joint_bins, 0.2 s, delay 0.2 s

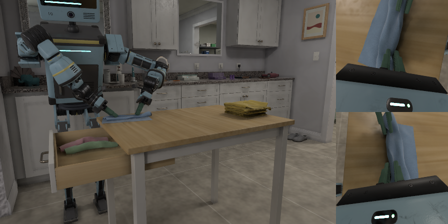R joints 126 -8 -145 97 151 23 118, 445 140 781, 23 73 -64, 94 1 34, 12. L joints 55 69 -53 114 81 -45 117, 449 266 780, 28 -53 -80, -94 0 -33, 10. Torso joints 407. Base. Camera 1630 -150 1017, -87 45 -18, 46 89 -1

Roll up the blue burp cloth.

128 127 127 128 129 133 126 14 126 129 128 129 124 133 128 9 128 128 128 128
